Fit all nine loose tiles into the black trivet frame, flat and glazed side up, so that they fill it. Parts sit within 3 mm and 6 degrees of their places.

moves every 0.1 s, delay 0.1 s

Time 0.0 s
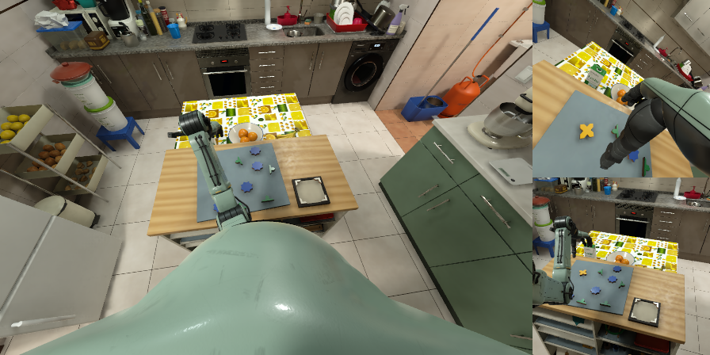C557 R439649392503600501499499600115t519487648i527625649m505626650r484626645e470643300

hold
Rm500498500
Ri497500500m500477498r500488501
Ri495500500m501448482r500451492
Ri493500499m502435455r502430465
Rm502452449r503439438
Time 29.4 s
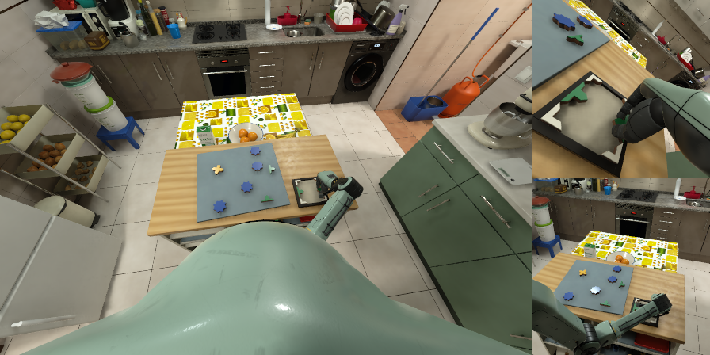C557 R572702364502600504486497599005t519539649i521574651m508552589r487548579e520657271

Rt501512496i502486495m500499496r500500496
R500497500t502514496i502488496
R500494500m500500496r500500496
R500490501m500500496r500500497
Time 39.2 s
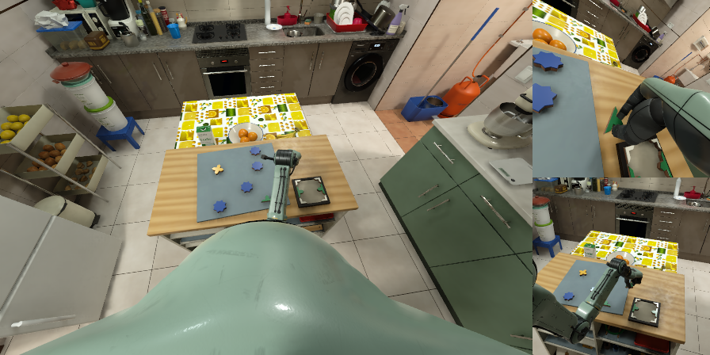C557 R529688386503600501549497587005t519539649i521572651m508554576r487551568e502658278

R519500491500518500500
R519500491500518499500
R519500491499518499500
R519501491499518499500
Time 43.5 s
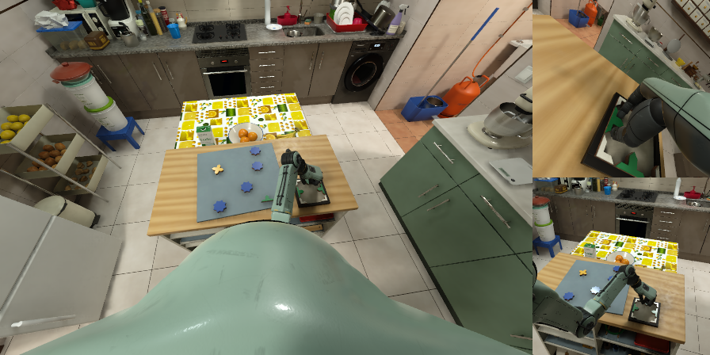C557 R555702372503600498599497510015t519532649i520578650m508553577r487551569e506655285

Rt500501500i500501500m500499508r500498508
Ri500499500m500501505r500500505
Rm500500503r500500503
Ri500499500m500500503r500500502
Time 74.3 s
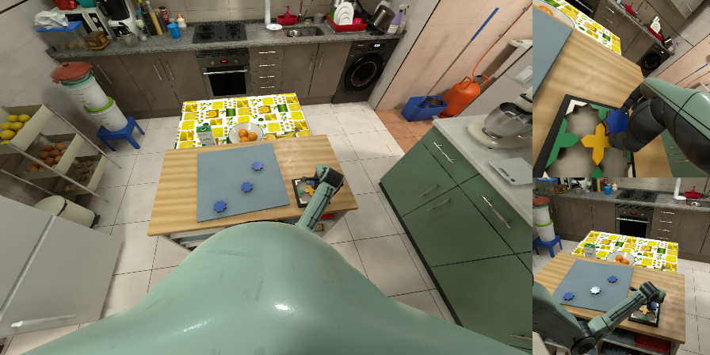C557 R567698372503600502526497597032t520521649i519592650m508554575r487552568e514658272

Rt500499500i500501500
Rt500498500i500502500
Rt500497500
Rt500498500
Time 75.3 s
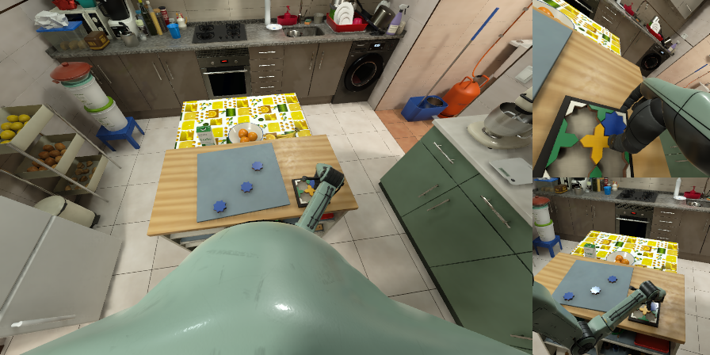C557 R567695372504600502526497597036t519518649i519594650m508554575r487552568e514658272

R471481513500496500500t500499500i500502500m500498509r500497508
R459488516500496500500t500495500i500505500m500499510r500497508
R452494518500496500500m500500507r500499506
R449498518500495501500m500500505r500499504
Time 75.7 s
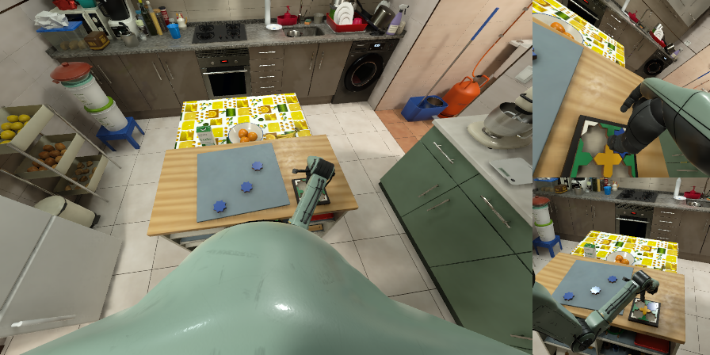C557 R553688378504600502521497598039t519516649i519597650m508552585r487549576e512658274

R450499518500495501500
R451500518500495501500m500500502r500500502
R451501518500495500500r500500501
R451500518500495500500
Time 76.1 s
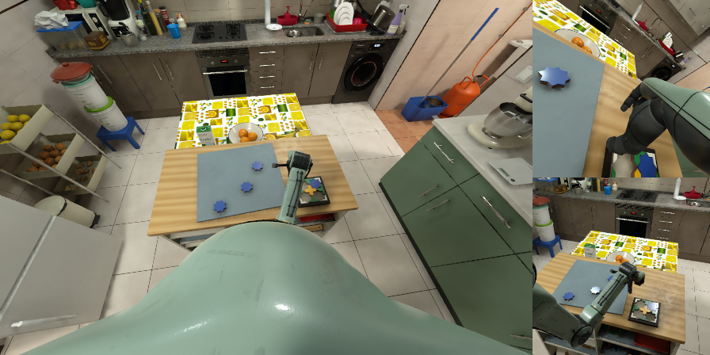C557 R530688386503600502514497599043t519513649i519598650m508552589r487548579e506658277

R451499519500495501500
R451500519501495501500
R452501519501495501500
R454503518500495500500
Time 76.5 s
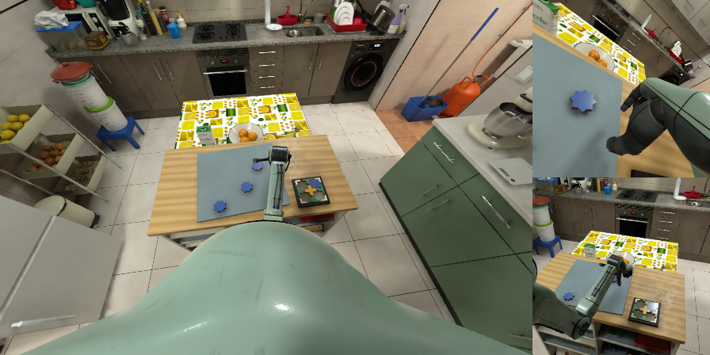C557 R508688395503600503506497600043t519513648i519598650m508553589r487548580e501656282

R457506516500495500500
R465509514501496501500
R474512510
R485512506501499501500
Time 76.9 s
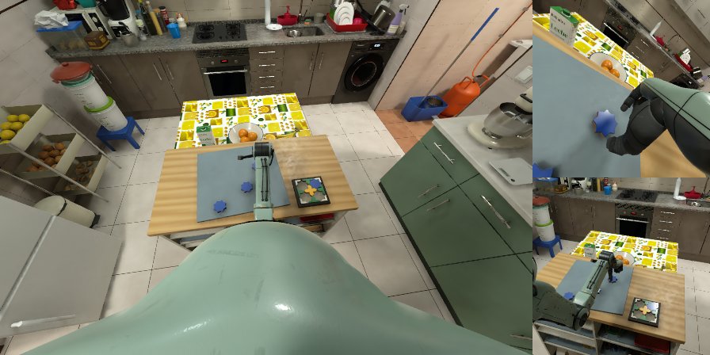C557 R491692402503600502500498600043t519513648i519598650m508553589r487548580e496654288

R494510502
R499506500
R500502500500500500500
hold
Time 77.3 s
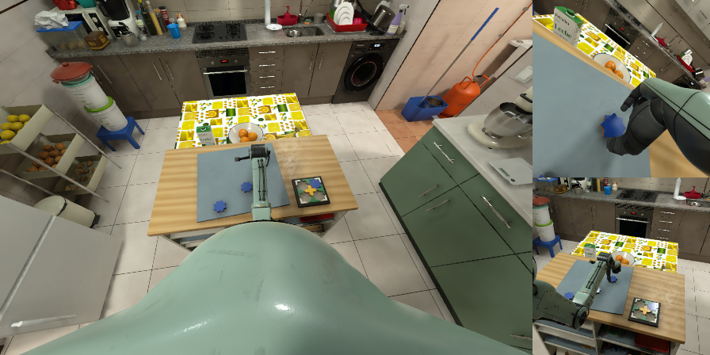C557 R488695403502600503499497600043t519513648i519598650m508553589r487548580e494654288

hold
R501505500
R502510500
R501511499
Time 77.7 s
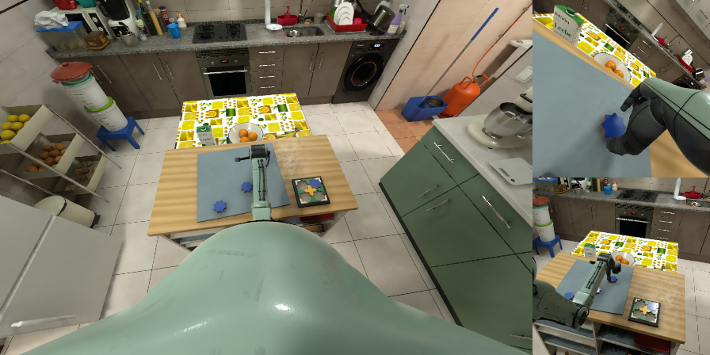C557 R488697404503600503499497600043t519513648i519598650m508553589r487548580e495654288

R500509499
R500506500
R500504500
hold
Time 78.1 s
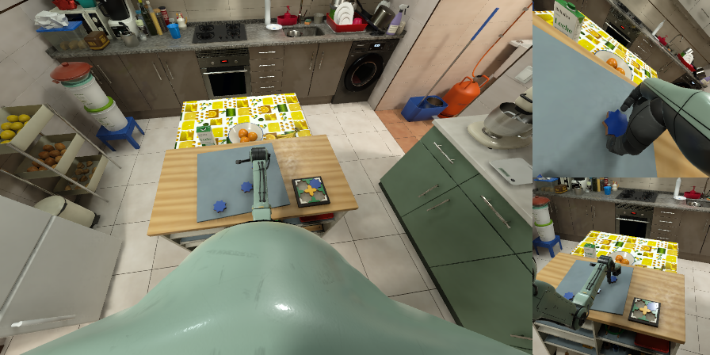C557 R489700403503600503499497600043t519513648i519598650m508553589r487548580e495654288

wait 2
R500501500t500504500i500497500
Rt500508500i500493500
R500501500t500511500i500490500
Rt500511500i500489500
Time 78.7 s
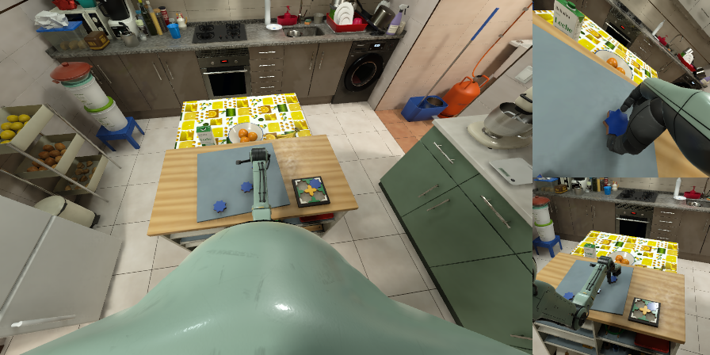C557 R489701403503600503499497600038t519516649i519596650m508553589r487548580e495654288

Rt500501500i500498500
Rt500505499i501495499m500500498r500500498
Rt501510498i502490498m500500496r500500496
Ri502489498
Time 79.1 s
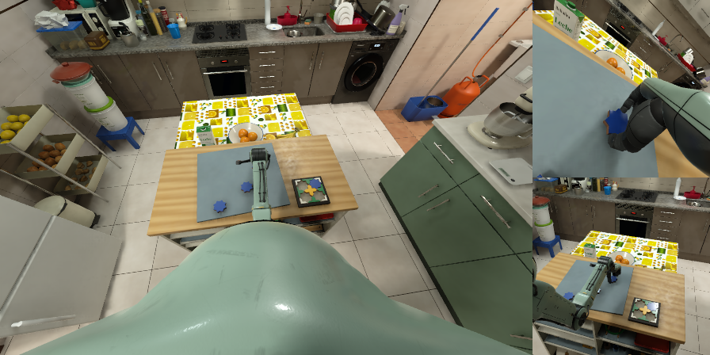C557 R489701403503600503499497600031t519521649i520591650m508553588r487548579e495654288

R500497501t501513498i501487498m500500496r500500496
R500494501m500500496r500500497
R501488499m500500496r500500497
R505482497m500500496r500501497
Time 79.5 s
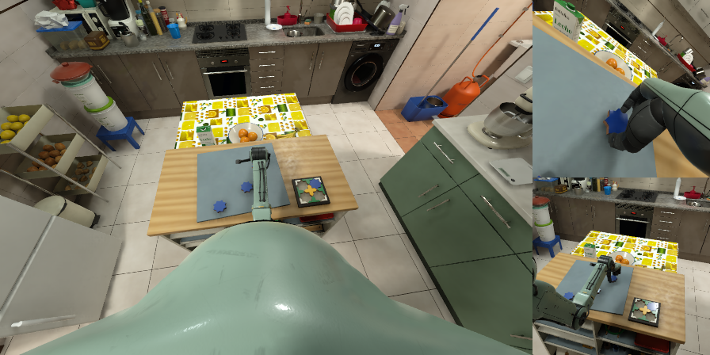C557 R489699403503600503499497600030t520522648i519590650m508553583r487548574e495654288

R516478492500502500500
R527477486500503500500m500500496r500501497
R537483480500504500500
R544491477499505500500m500501497r500501497
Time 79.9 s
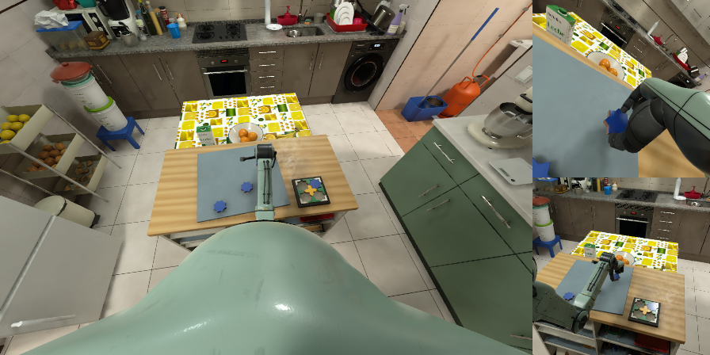C557 R497690399503600504502496600030t520522648i519590650m508553578r487550570e497655285

R546496476499506500500
R546498476499506500500
R545499476499506500500r500501499
R545499476500506500500
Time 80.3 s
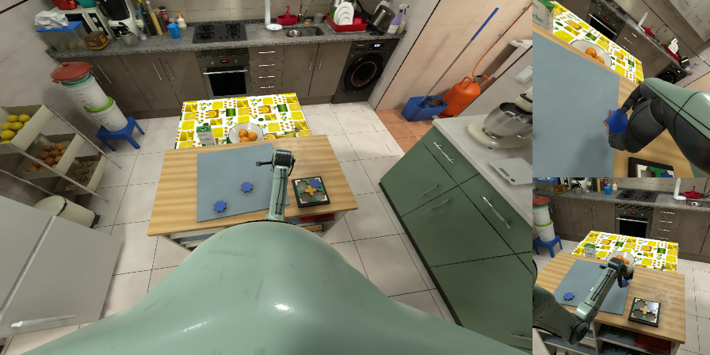C557 R517688388502600503511497599031t520522648i519590650m508554576r487550568e502658277

R545501476499505499500
R544503477499505499500
R541505478500506499500
R538508479500505500500
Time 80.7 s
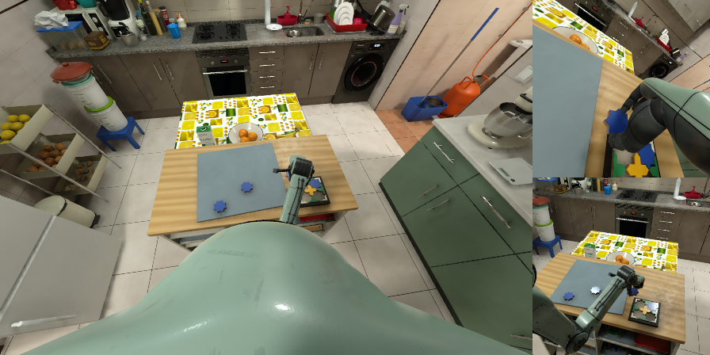C557 R537689377503600503519497598031t520522648i519590650m508554576r487551567e505660270

R529512483499504500500
R521514489499503499500
R512513495
R505510498
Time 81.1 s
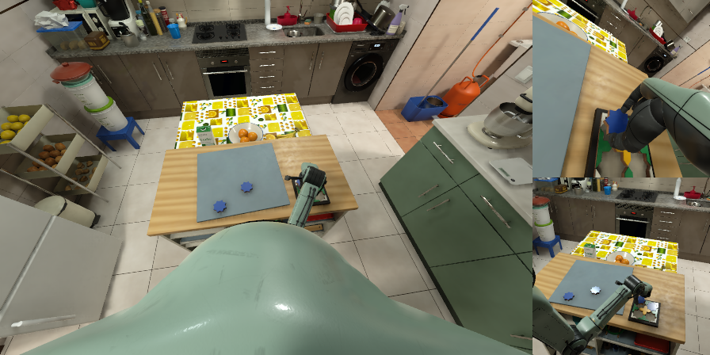C557 R549694370503600502525497597031t520522648i519590650m508554576r487551567e506661266

R501505499
hold
hold
R499500500500501500500
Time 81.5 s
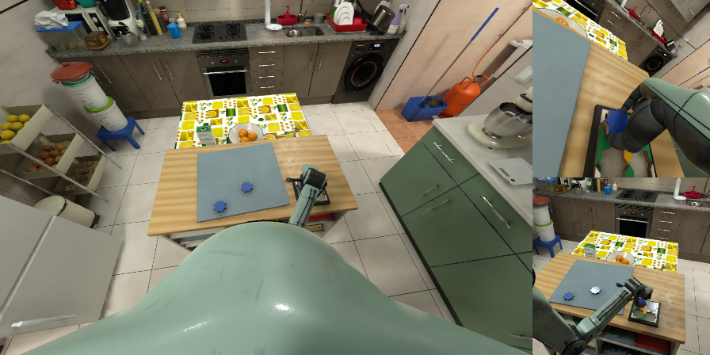C557 R550696370503600502525497597031t520522648i519590650m508554576r487551567e507661265

hold
hold
hold
R501501500500499500500
R502502499
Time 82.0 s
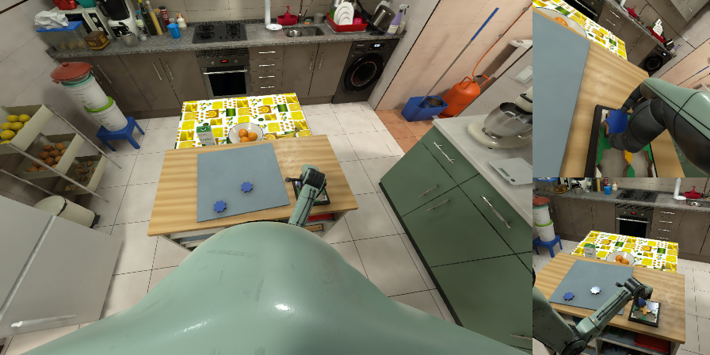C557 R549696370503600502525497597031t520522648i519590650m508554576r487551567e506661265

R501502499
R500502500
R500502500
R500502500
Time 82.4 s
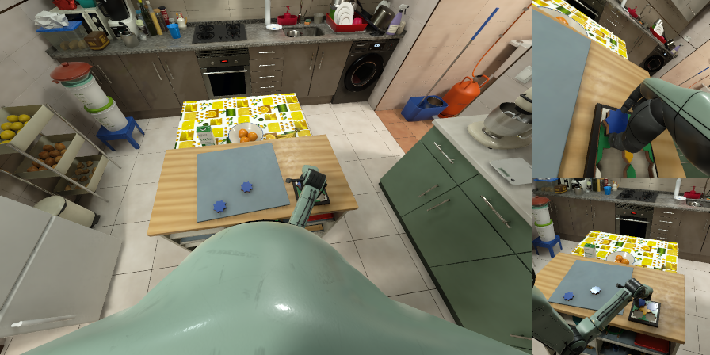C557 R550697370503600502525497597031t520522648i519590650m508554576r487551567e506661265

R500502500
R500502500
hold
hold
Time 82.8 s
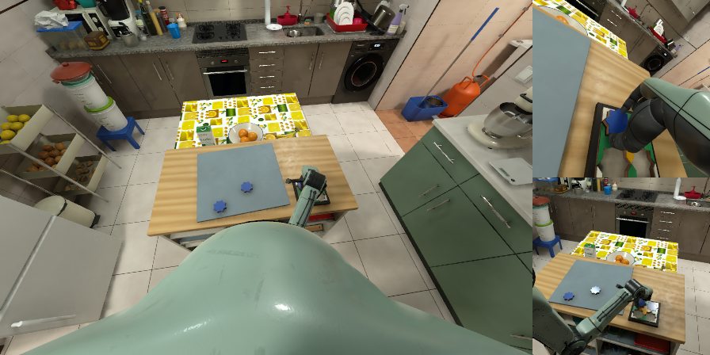C557 R550698370503600502525497597031t519522648i519590650m508554576r487551567e506661265

Rt500509499i501491499
Rt500503500i500497500
Rt500499500i500501500
hold
Rt500499500
Rt500499500i500501500
Rt500498500i500502500
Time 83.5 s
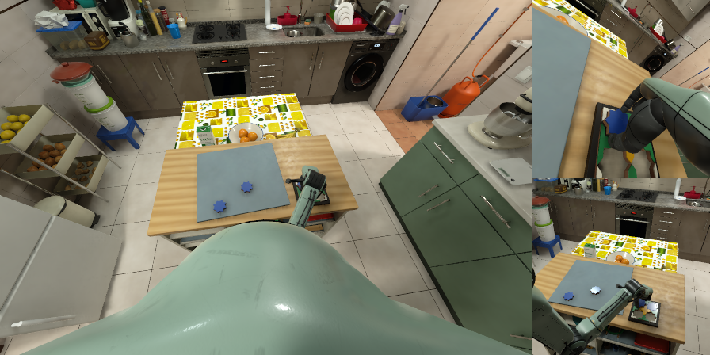C557 R550698370503600502525497597033t519520648i519592650m508554576r487551567e506661265

Rt500498500
Rt500497500i500501500
hold
hold
R500490500
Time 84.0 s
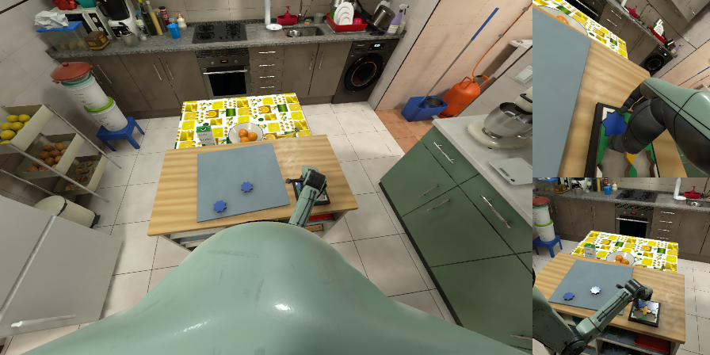C557 R550698370503600502525497597037t519518648i519593650m508554576r487551567e506661265

R497480500500499500500
R483478500500497500500t500501500m500499505r500498505
R466482499500495500500t500499500i500502500m500500507r500499506
R454489498500494500500t500496500i500505500m500500507r500499506
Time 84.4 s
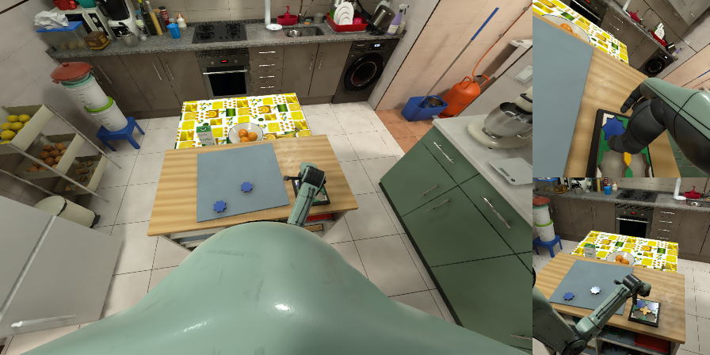C557 R544691370503600502522497598036t519518648i519593650m508553579r487550570e506661265

R449495498500493500500m500500507r500499507
R447498499500493501500m500499506r500499506
R446499499500492501500r500499505
R446500499499492501500m500500503
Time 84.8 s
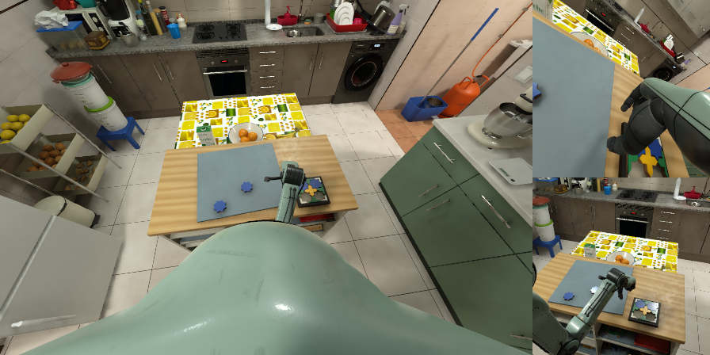C557 R522688370503600503511497599042t519514648i519598650m508552588r487549578e501662261

R445499500500492501500
R444500500500492501500
R445502498500493501500
R449504496500493501500
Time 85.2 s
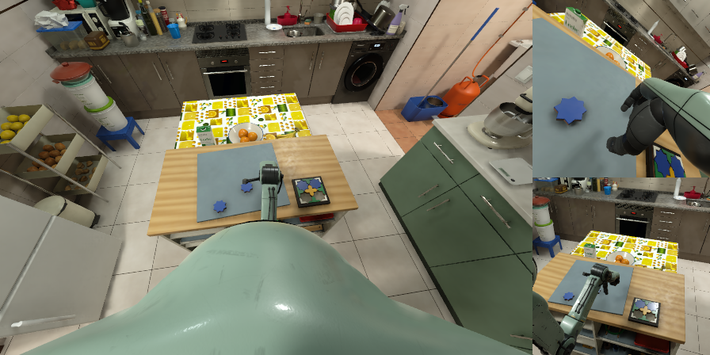C557 R497688370503600503499497600043t519513648i519598650m508553590r487548580e497662259

R454506496500493501500
R463509497500494501500
R472512499500496501500
R483512500500498501500
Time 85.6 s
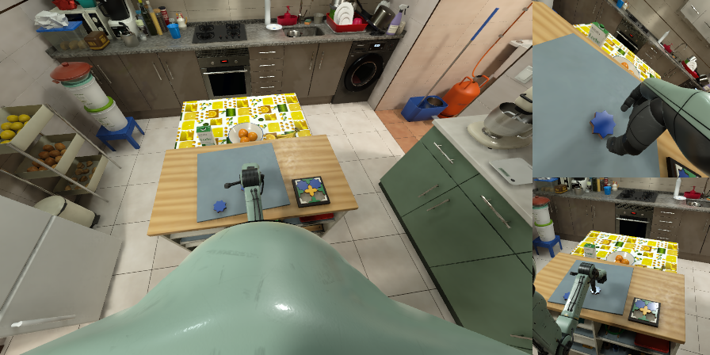C557 R478692369503600503490497599043t519513648i519598650m508553590r487548580e495662258

R493511500500499501500
hold
R500502499
hold
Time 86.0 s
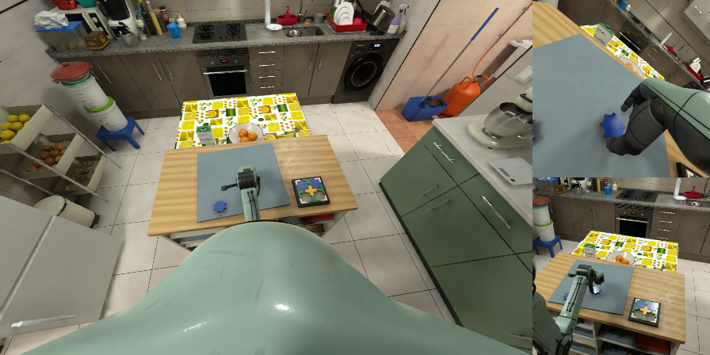C557 R475695369502600503489497599043t519513648i519598650m508553590r487548580e495662257

R500500500
hold
R500504501
R500509500
R500511500
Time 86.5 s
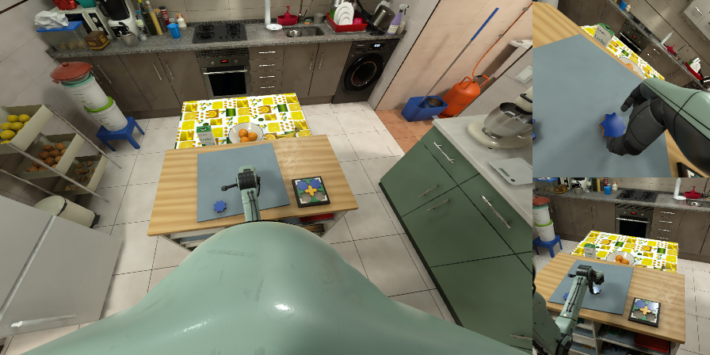C557 R475696369502600503489497599043t519513648i519598650m508553590r487548580e495662257

R500509500
R499506500
R499504500
R500502500
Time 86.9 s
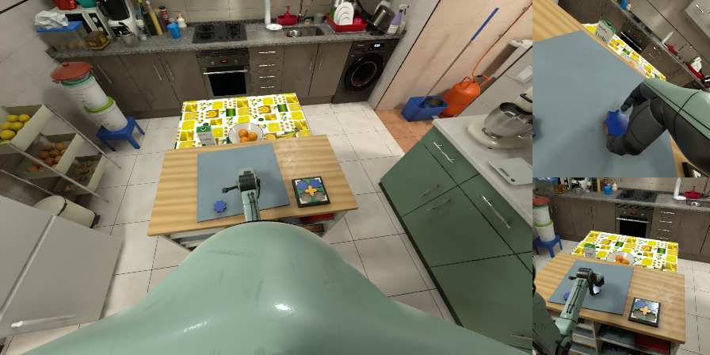C557 R475700369502600503489497599043t519513648i519598650m508553590r487548580e495663256

hold
hold
Rt500504500i500496500
Rt500508500i500493500
Rt500511500i500490500
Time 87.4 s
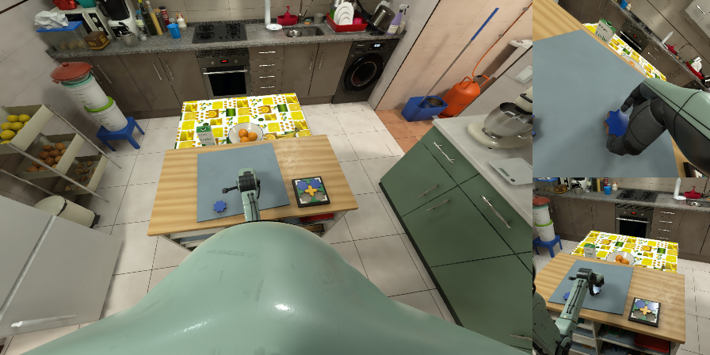C557 R475701369502600503489497599042t519514648i519598650m508553590r487548580e495663256

Rt500511500i501489500
Rt500501500i501498500m500500499
Rt501505499i502494499m500500497r500500497
R500501501t501510498i502489498m500499496r500500496
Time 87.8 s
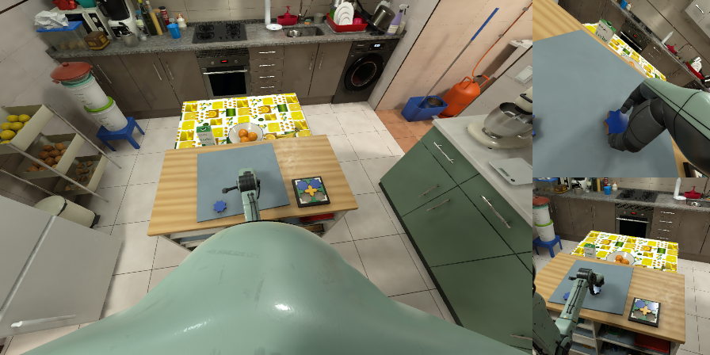C557 R475701369502600503489497599032t519521649i519591650m508553590r487548580e495663256

R500500501m500500496
R500498500t501513498i501488498m500500496r500500497
R500494500m500500496r500500497
R502488500m500500496r500500497
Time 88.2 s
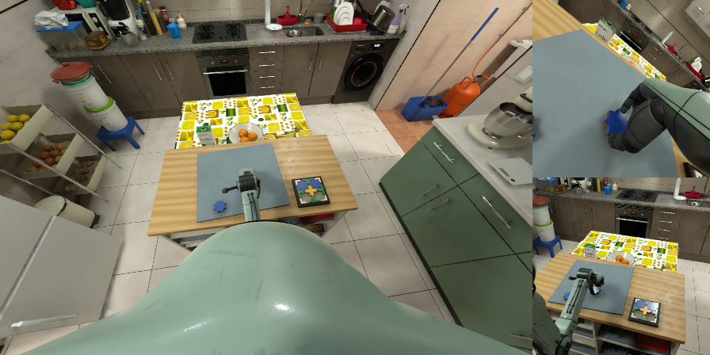C557 R475700369502600503489497599031t520521648i520590650m508553585r487549576e495663256

R505482499m500500496r500500497
R516477496500502500500m500500496r500501497
R529476494500504500500
R540483493500505500500m500501497r500501497
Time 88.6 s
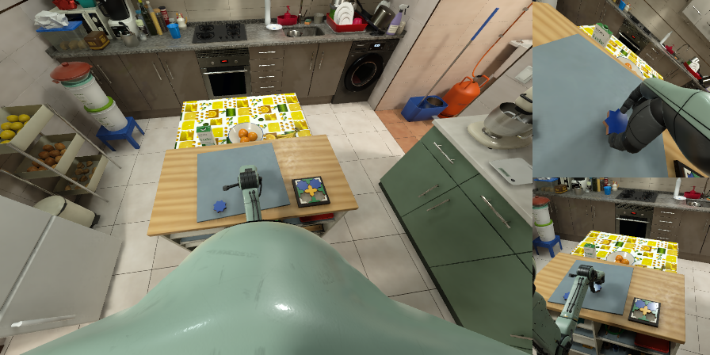C557 R478693368502600504490497599030t520522648i520590650m508553580r487549572e495663256

R547491492499506500500
R549497492499507500500
R549500492500507499500m500501499r500502498
R549501491500506499500
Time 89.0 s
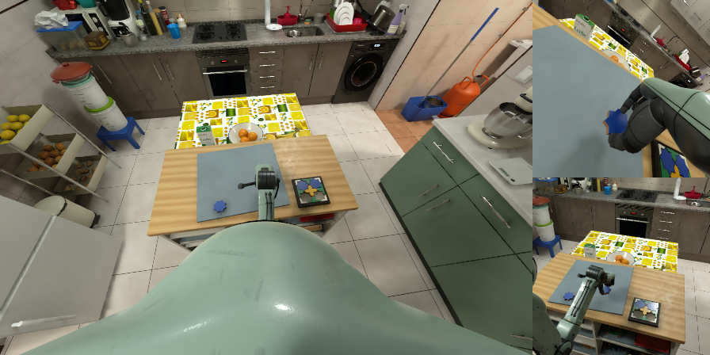C557 R498688364502600503499497600031t520522648i520590650m508554577r487550569e497663254

R549501490499506499500
R548501490499507499500
R548501490500507499500
R549502490500507499500
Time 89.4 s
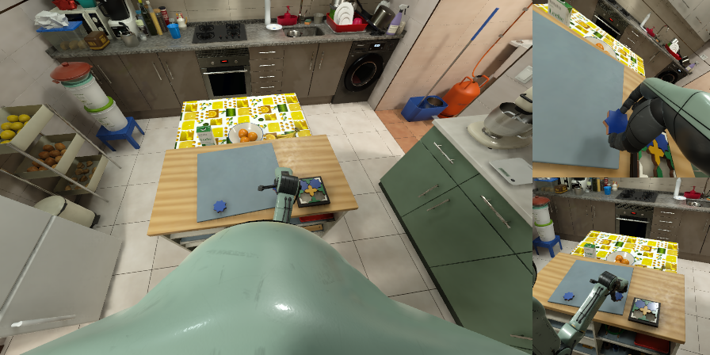C557 R520688360502600503509497600031t520522648i520590650m508554576r487552567e498663252

R548503490500507499500
R545504491500506499500
R541506493499505499500
R533510495499505499500
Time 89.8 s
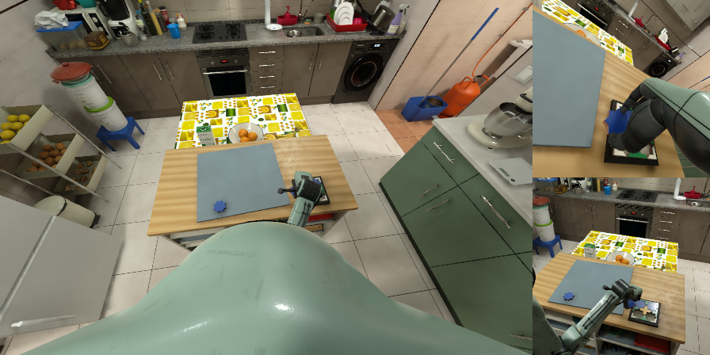C557 R541690355502600503519497598031t520522648i520590650m508554576r487552567e500663252

R523512497
R513512498500502499500
R506509499
R501505500
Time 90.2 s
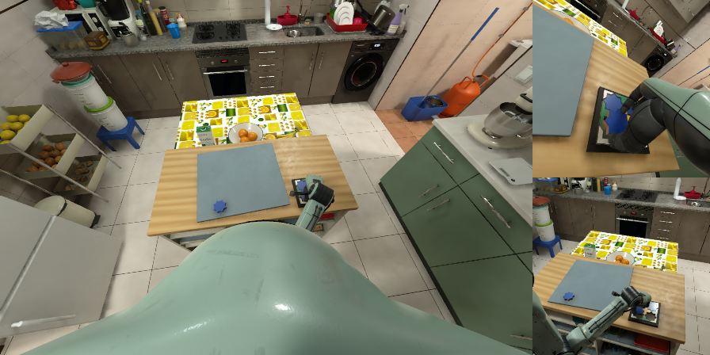C557 R552694353502600502524497597031t520522648i520590650m508554576r487552567e502663253

R500502500
R500500500
hold
hold
R499501499
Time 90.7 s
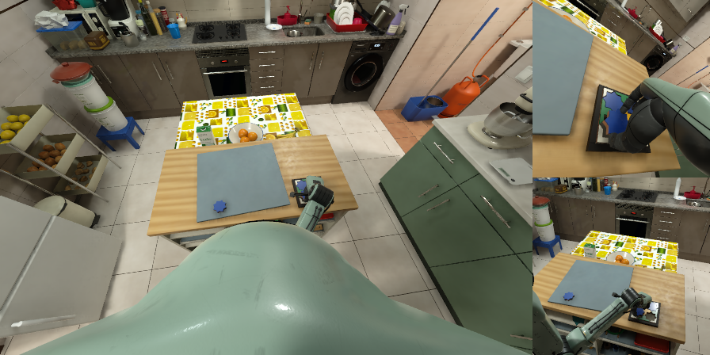C557 R552696353503600502524497597031t520522648i520590650m508554576r487552567e502663253

R499503499500501500500
R499503499
R500503500
R500503500
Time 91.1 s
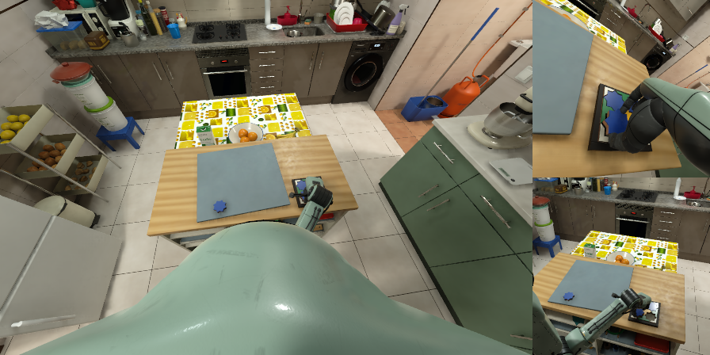C557 R552697352503600502525497597031t520522648i520590650m508554576r487552567e501663252

R500502500
R499502500
hold
Rt502513499
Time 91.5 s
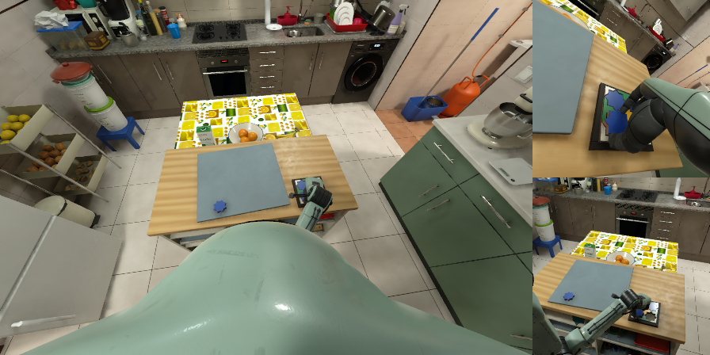C557 R552698352503600502525497597031t520522648i520589649m508554576r487552567e501663252

hold
R500500500
hold
hold
